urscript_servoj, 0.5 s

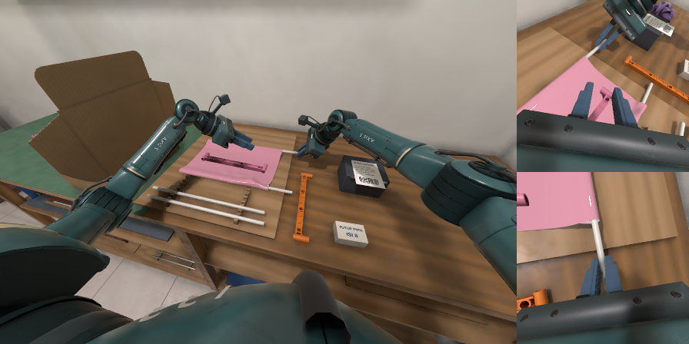R joints 83 6 -87 40 -82 54 -66, 684 7 37, 32 46 -83, 93 -1 36, 9. L joints 46 38 -25 87 -93 74 -41, 581 180 115, 36 -74 -57, -90 -44 0, 30. Torso joints 256. Base. Head 15 42. Camera 110 22 431, 72 19 -67, 26 -97 0
servoj([1.4418, 0.0995, -1.5130, 0.6949, -1.4393, 0.9480, -1.1490]) # right
rq_move(235) # right
servoj([0.8053, 0.6583, -0.4341, 1.5178, -1.6184, 1.2965, -0.7101]) # left
rq_move(185) # left
set_torso([0.256])
set_base([0.000, 0.000, 0.0000])
set_head([0.2620, 0.7321])

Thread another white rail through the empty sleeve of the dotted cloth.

servoj([1.4293, -0.0229, -1.5031, 0.5597, -1.4341, 0.9250, -1.1740]) # right
rq_move(255) # right
set_head([0.2622, 0.7307])
